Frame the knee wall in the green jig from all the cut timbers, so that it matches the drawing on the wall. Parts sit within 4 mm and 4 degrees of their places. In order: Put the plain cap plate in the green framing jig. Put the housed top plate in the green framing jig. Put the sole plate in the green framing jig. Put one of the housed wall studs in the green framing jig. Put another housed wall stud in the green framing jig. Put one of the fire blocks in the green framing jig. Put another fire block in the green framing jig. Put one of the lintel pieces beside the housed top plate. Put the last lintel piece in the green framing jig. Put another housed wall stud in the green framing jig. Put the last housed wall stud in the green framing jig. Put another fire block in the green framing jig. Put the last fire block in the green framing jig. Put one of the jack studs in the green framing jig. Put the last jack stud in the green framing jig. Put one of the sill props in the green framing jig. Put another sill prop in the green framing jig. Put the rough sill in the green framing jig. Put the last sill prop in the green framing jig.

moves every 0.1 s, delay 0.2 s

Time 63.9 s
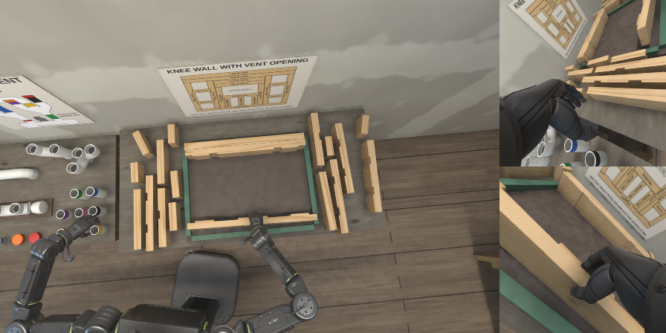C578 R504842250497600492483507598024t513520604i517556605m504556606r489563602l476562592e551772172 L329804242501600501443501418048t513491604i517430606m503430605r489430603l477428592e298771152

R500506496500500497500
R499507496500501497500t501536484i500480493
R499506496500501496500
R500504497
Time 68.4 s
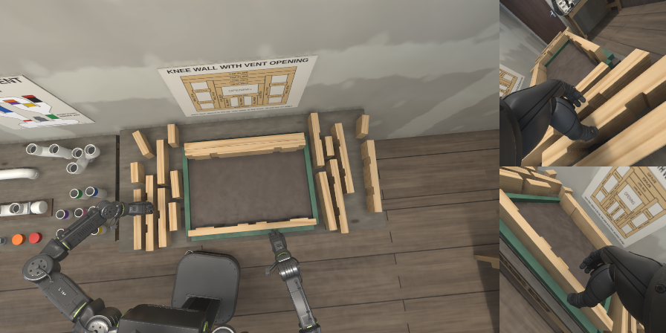C578 R530812227500600500469500595049t513509604i517570605m503570605r489570602l478570593e555758135 L373837261500600500400500491048t513491604i517430606m503430605r489430603l477428592e312761205

R524485484 L500504499
R513491491499498500500
hold
hold
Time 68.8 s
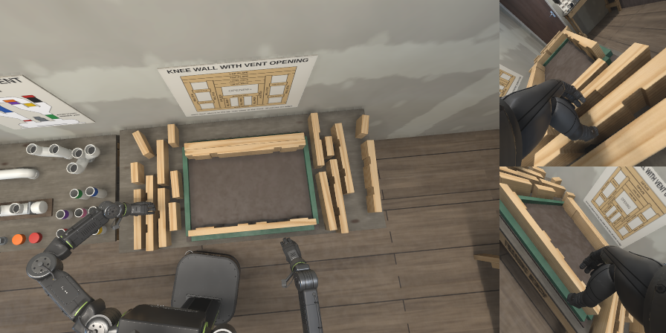C578 R541805219500600501463499593049t513509604i517570605m503570605r489570602l478570593e552758124 L373841261500600500400500491048t513491604i517430606m503430605r489430603l477428592e313763207

R500499499500500500500
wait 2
L500502499t500499500r500503500l500503500
L499505500500500501500t500490499i500504499m500503499
L499509500t500498500i500501500m500503500r500502500
L499513500t500494500i500503500m500503500
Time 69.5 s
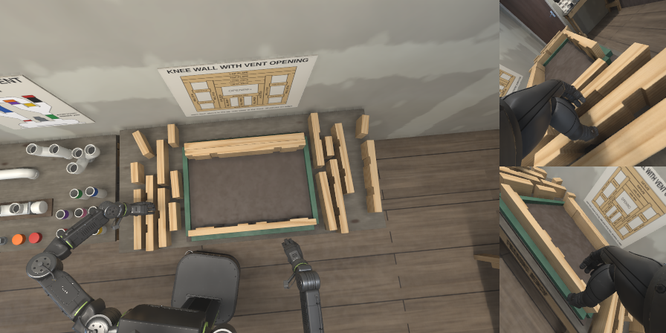C578 R542805219500600500463500593049t513509604i517570605m503570605r489570602l478570593e552758124 L373841261500600500400500491048t513490604i517430606m503430605r489431603l477430592e313763207

L499515500t500503500i500501500m500501500
L499516500t500502500
L499516499e504505504
L498515499e504504504
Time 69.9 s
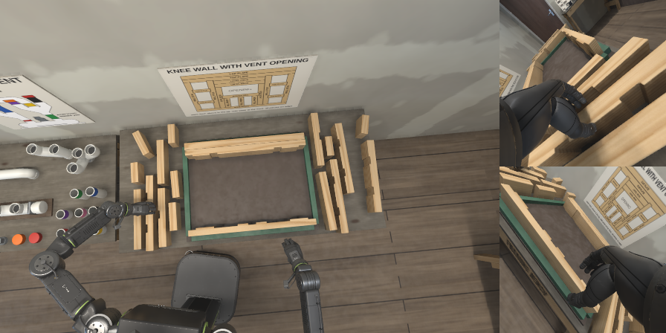C578 R542805219500600500463500593049t513509604i517570605m503570605r489570602l478570593e552758124 L373845261500600500400500492039t513485604i517433605m503434605r489432603l477431592e314765208

L498511499
L499507499
L499504499i501501500
hold
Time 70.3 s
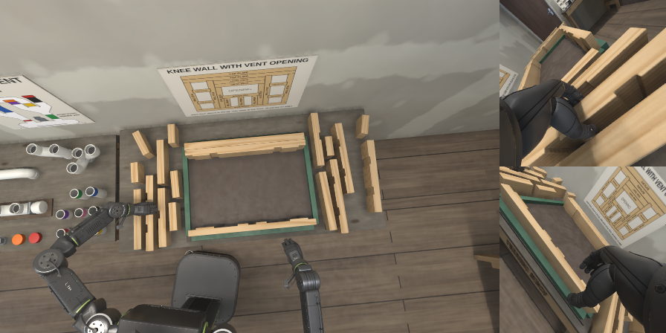C578 R542805219500600500463500593049t513509604i517570605m503570605r489570602l478570593e552758124 L373851261500600500400500492042t513488604i517433605m503433605r489432603l477431592e316767209

hold
Lt500502500
hold
Li499501500
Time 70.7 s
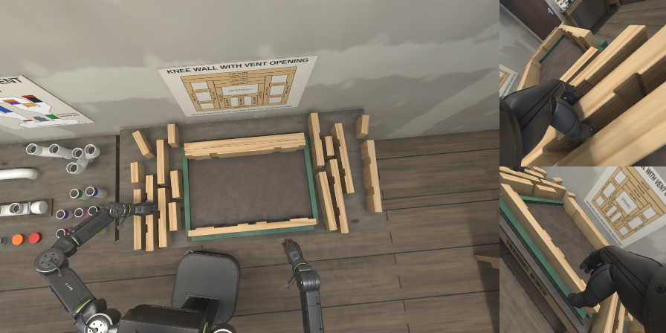C578 R542805219500600500463500593049t513509604i517570605m503570605r489570602l478570593e552758124 L373851261500600500400500491041t513487604i518433605m503433605r489432603l477431592e316767210

Lt500496500i499505500r500505500l500505500
Li499500500
Lt500496500i500499500r500505500l500505500
Lt500496500m500499500r500500499l499505500
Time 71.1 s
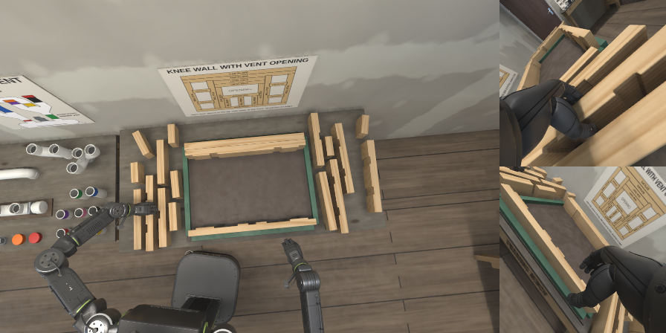C578 R542805219500600500463500593049t513509604i517570605m503570605r489570602l478570593e552758124 L373851261500600500400500491038t513485604i517434605m503434605r489435603l477435592e316767210

Ll499505500
Lt501488498i500507500m500503500r500503499l500501500
Lt502474492i500515497m500507498l500501500
Lt504464485i500520495m500510497r501505499l500502500
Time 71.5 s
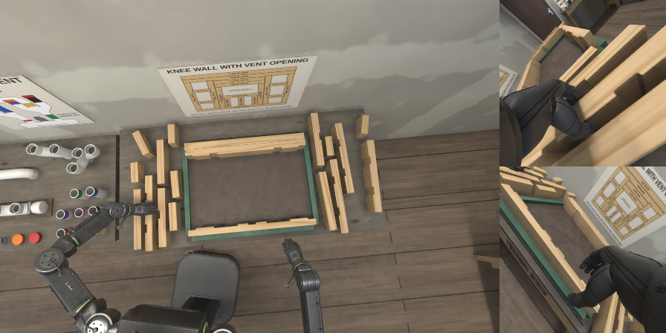C578 R542805219500600500463500593049t513509604i517570605m503570605r489570602l478570593e552758124 L373851261500600500400500492037t513483604i517433605m503434605r489435602l477437592e316767209

Lt504466486l500504500
Lt504465485i499520495m501511498
L500499499
hold
Lm500511497
hold
L499497499500500500500
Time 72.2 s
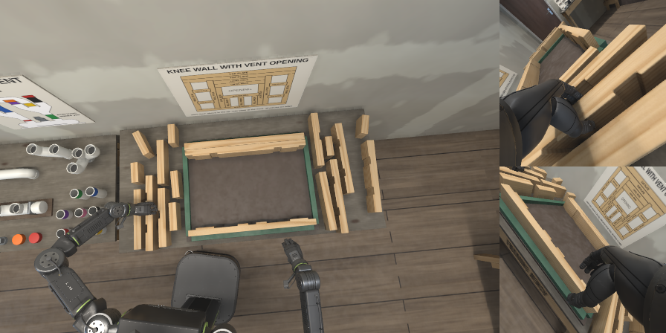C578 R542805219500600500463500593049t513509604i517570605m503570605r489570602l478570593e552758124 L373851261499600500400499492032t513481604i517436605m503436605r490436602l477436592e316767210

L499494499500501500500
L499485499500503500500
L500473500501504500500
L500460500501504500500
L502449499
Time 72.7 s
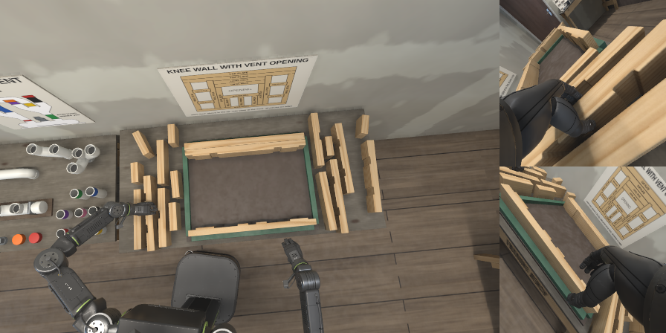C578 R542805219500600500463500593049t513509604i517570605m503570605r489570602l478570593e552758124 L372850261499600499400499494032t515480604i517436605m503436605r490437601l477438592e316767209

Re500500502 L501443498e492478490
R500500499 L501442497t500465485r500504500l501503500e492477489
L500449498
L501461498
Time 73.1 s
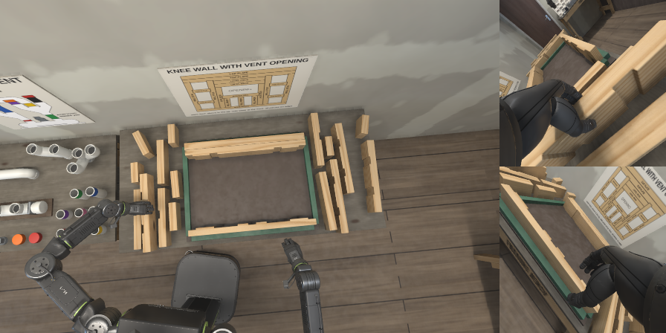C578 R542805219500600500463500593049t513509604i517570605m503570605r489570602l478570593e552758124 L373835261499600501400499497032t515480604i517436605m503436605r490437601l477439592e313761206

L501475499
L500487499
Lt499465485i501521495r500505499
hold
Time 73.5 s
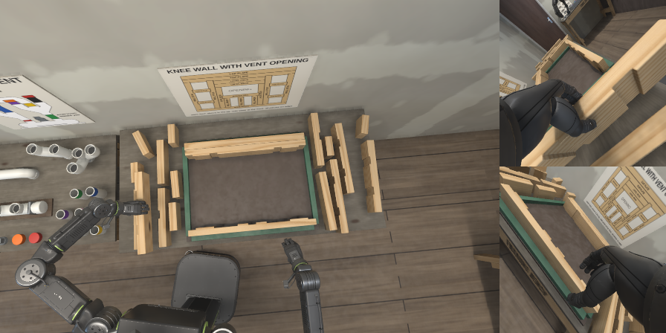C578 R542805219500600500463500593049t513509604i517570605m503570605r489570602l478570593e552758124 L373820261499600501400499497032t515480604i517436605m503436605r490437602l477439592e311756203

hold
B503500500
Lt498465485 B512499500
B525497500
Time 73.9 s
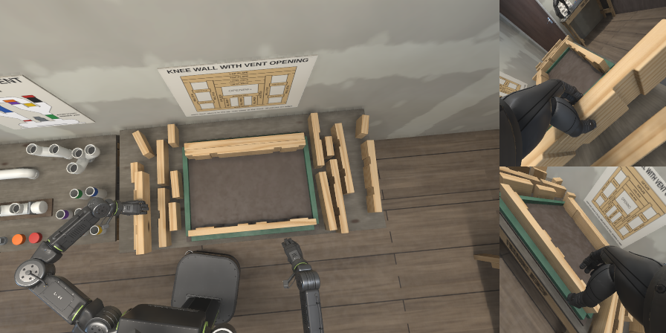C578 R542805219500600500463500593049t513509604i517570605m503570605r489570602l478570593e552758125 L373820261499600500400499497032t515481604i518436605m503436605r489437602l477439592e311756204

B536495500
L502500505499500500500 B545495500
B550494500
B551494500
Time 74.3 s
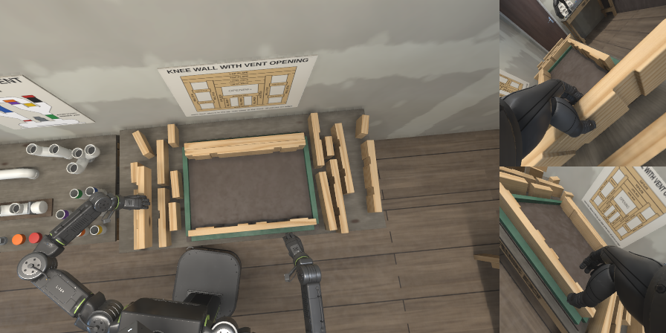C578 R544804228500600500463500593049t513509604i517570605m503570605r489570602l478570593e554758134 L375820269499600501400499497032t514481604i518436605m503436605r489437602l477439592e313756213

B547495500
B541496500
B532496500
L499497496 B520497500
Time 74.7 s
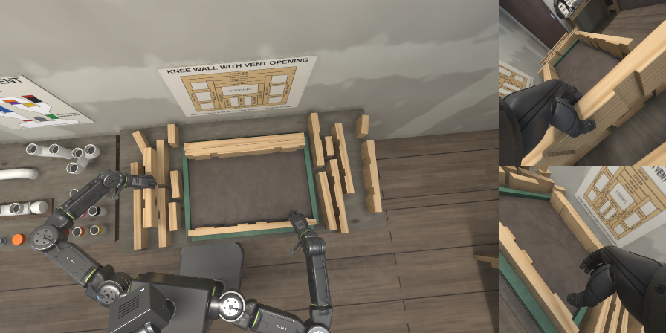C578 R550805253500600500463500593049t513509604i517570605m503570605r489570602l478570593e560758159 L381820295499600500400499497032t514481604i518436605m503436605r489437602l477439592e319756238

hold
hold
hold
hold
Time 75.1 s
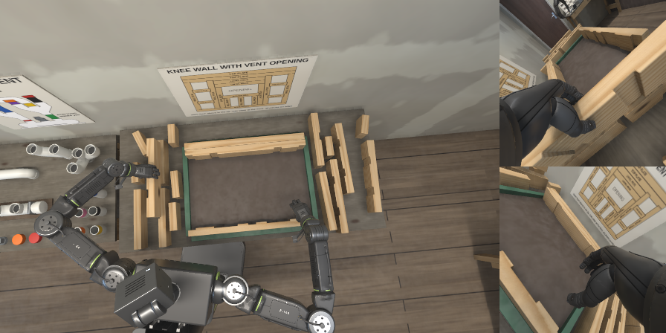C578 R552805260500600500463500593049t513509604i517570605m503570605r489570602l478570593e561758164 L383820301499600500400499497032t514481604i518436605m503436605r489437602l477439592e320756243

hold
hold
hold
hold
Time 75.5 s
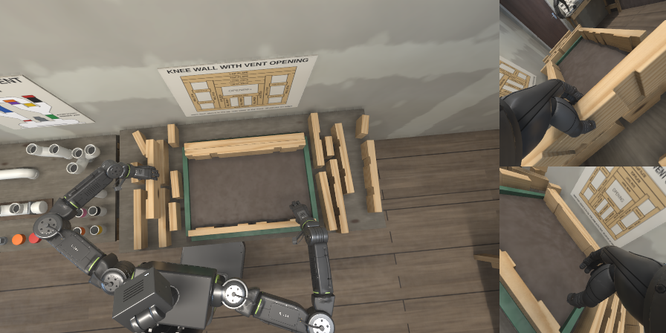C578 R551805259500600500463500593049t513509604i517570605m503570605r489570602l478570593e561758164 L382820301499600500400499497032t514481604i518436605m503436605r489437602l477439592e320756243

hold
Lt498464484i499520495m501510497l501502500
hold
hold
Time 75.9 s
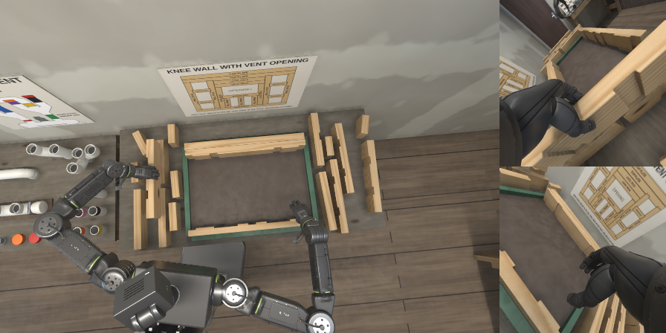C578 R551805259500600500463500593049t513509604i517570605m503570605r489570602l478570593e561758164 L382820301499600500400499497032t513481604i518436605m503436605r489437602l477439592e320756243

L501497499
L506497497
L514497496500500499500
L527497495500500497500
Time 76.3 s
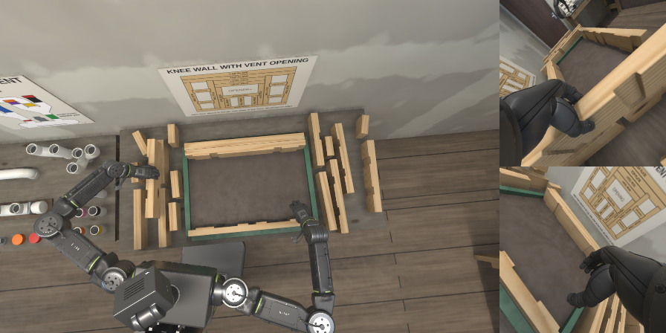C578 R551805259500600500463500593049t513509604i517570605m503570605r489570602l478570593e561758164 L382820301499600500400499497032t512481604i517436605m503436605r489437602l477438592e320756244

L540496493500500496500
L550496491500500495500e516498520
L556496490499500494500t500465485l500502500e520496523
L560497490499500493500e524498526
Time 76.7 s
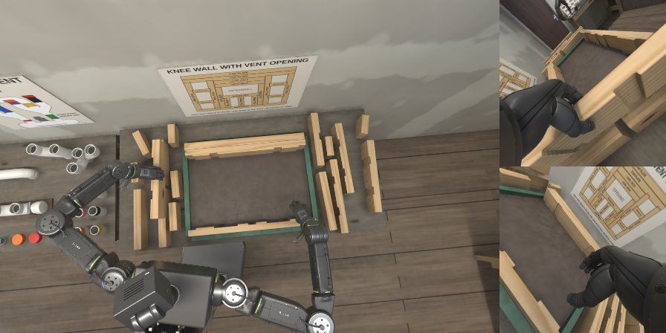C578 R551805259500600500463500593049t513509604i517570605m503570605r489570602l478570593e561758164 L390820300502600500400502497032t512481604i517436605m503436605r489437602l477438592e322756246

L561497490499500492500e524500525
L562497490500500490500e526503525
L562498490500500489500e528506525
L561498488499500488500t502464485i500519495e528509523
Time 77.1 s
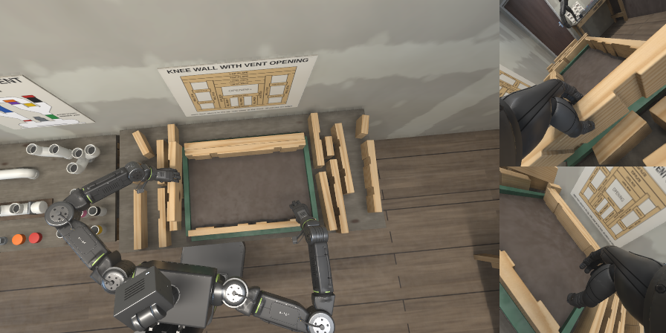C578 R551805259500600500463500593049t513509604i517570605m503570605r489570602l478570593e561758164 L411820297508600498400508497032t512481604i517437605m503436605r489437602l477437592e330755255

L560497488499500487500e529512522
L558497488499500487500e530512520
L553497490499500488500
L541497492499499490500
